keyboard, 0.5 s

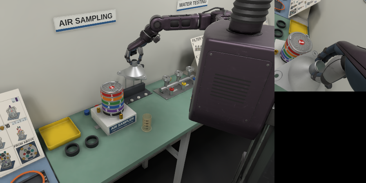R -8 413 898, 0 100 0, -100 0 -5, 23, tips 13 22 104, 20 57 105, 5 58 105, -8 35 47, -19 35 42. Base. Camera 1487, 1 54 84, 100 -1 0

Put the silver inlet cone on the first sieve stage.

> a86 r14 s59 x15
